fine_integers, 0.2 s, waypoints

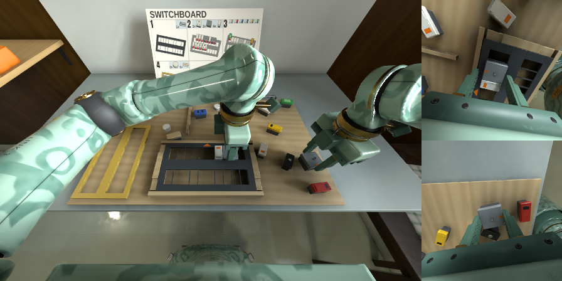R 398 -283 858, 0 0 -100, -98 -19 0, 44. L 431 -53 867, 1 0 -100, -100 -3 -1, 54. Base. Head 0 54. Camera 215 -1 1199, 58 0 -81, 0 -100 0
39811,-28328,85808,24190,-20041,-60,4387,43060,-5308,86672,-22537,21802,-70,5388,0,0,0,-2,9499

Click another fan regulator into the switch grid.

39967,-26646,88852,25762,-17967,-69,3488,45814,-3219,88618,-24740,19364,-145,5988,0,10,0,-1,9504
